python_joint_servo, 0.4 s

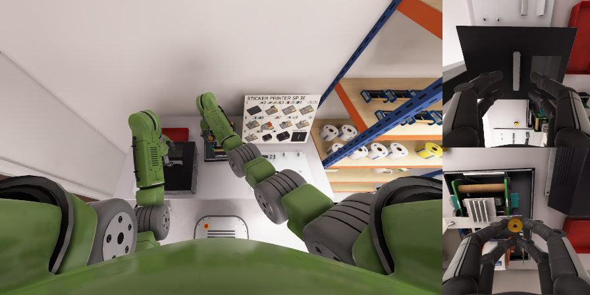R joints -27 40 9 47 140 118 75, 586 63 114, 0 0 -100, -5 100 0, 19, tips 19 -19 147, 18 16 147, -18 5 146, -18 -7 146. L joints 10 -38 82 69 119 149 -70, 413 254 188, 0 0 -100, 100 0 0, 46, tips 18 31 147, 18 -31 146, -18 -31 147, -18 31 146. Torso joints 845. Base. Head 0 60. Camera 100 1 824, 50 0 -87, 0 -100 0
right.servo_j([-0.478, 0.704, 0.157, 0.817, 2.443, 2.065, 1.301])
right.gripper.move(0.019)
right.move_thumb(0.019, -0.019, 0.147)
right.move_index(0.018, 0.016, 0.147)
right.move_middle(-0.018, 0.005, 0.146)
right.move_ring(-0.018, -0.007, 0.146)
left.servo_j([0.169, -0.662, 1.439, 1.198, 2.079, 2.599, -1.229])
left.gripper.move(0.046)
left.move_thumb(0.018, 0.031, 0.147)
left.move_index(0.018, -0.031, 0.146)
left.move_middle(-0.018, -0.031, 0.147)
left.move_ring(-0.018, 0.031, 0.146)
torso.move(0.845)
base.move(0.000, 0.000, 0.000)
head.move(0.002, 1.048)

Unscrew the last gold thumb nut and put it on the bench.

right.servo_j([-0.489, 0.711, 0.172, 0.783, 2.449, 2.050, 1.007])
right.gripper.move(0.004)
right.move_thumb(0.019, -0.008, 0.143)
right.move_index(0.018, 0.005, 0.143)
right.move_middle(-0.018, -0.006, 0.141)
right.move_ring(-0.018, 0.004, 0.141)
left.servo_j([0.170, -0.660, 1.439, 1.196, 2.080, 2.599, -1.229])
left.gripper.move(0.047)
left.move_index(0.018, -0.032, 0.146)
left.move_middle(-0.018, -0.032, 0.146)
